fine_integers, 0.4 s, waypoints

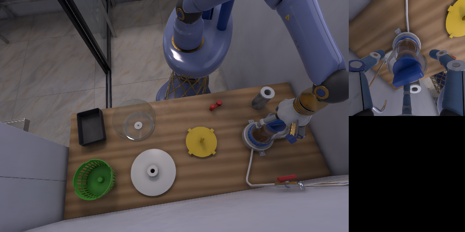R 451 393 171, 0 -1 -100, -63 -78 1, 106, tips 0 -60 147, 53 31 146, -54 31 147. Base. Camera 734 111 772, -36 -11 -93, -23 97 -3
45110,39349,17143,29548,-10418,-36,10650,0,-6041,14671,5324,3074,14644,-5355,3097,14676,0,0,0

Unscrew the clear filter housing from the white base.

45159,39408,15459,29338,-11184,69,7875,0,-5426,14673,4079,2372,14643,-4184,2435,14674,8,0,0
